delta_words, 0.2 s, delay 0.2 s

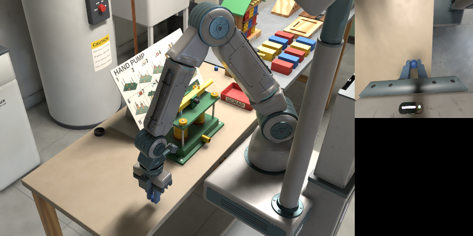R -73 931 802, 0 100 0, 81 0 -59, 17. Base. Camera 965, 0 61 79, 100 0 0

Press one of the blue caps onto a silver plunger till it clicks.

R right 7 up 88 away 25 tipaway 0 close 16
